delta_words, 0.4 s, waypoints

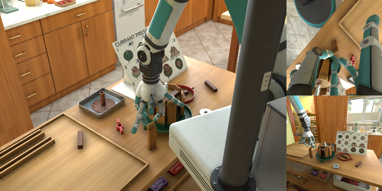R 10 683 880, 0 100 0, -63 0 78, 26, tips 0 -20 145, 109 -36 133, 13 18 146, -13 17 146, -113 -37 129. Base. Camera 847, -2 56 83, 100 3 0

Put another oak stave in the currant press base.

R left 5 down 25 away 5 tipaway 0 close 1t500500501i504499496m499498501r501498501l500500500 B501500500
